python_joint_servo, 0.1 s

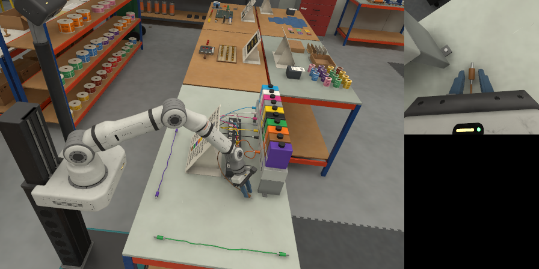R joints -15 63 73 -46 30 85, 790 107 24, 43 -26 -87, -53 -85 -1, 30. Torso joints 604. Base. Camera 568 -785 1066, -2 78 -62, 99 8 7
arm.servo_j([-0.254, 1.103, 1.281, -0.811, 0.521, 1.486])
arm.gripper.move(0.030)
torso.move(0.604)
base.move(0.000, 0.000, 0.000)

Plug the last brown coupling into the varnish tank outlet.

arm.servo_j([-0.255, 1.119, 1.272, -0.821, 0.520, 1.498])
